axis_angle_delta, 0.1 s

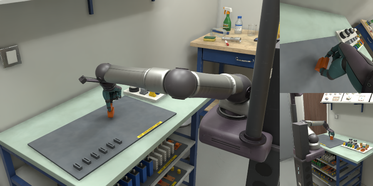R 560 213 68, 0 0 -100, 55 -83 0, 20, tips 15 22 124, 15 72 125, 7 43 64, -10 41 57, -21 41 52. Base. Camera -256 1037 654, 56 -72 -41, -80 -60 -4

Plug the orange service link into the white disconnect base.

position: -0.1 -1.7 3.6; rotation: -0.02 0.02 1.00 3.5; gripper: 0.5; thumb: 0.1 1.5 -0.3; index: 0.2 -1.5 -0.3; middle: 0.0 0.1 -0.1; ring: 0.0 0.2 -0.1; little: 0.0 0.1 -0.1
base: 0.0 0.0 0.0
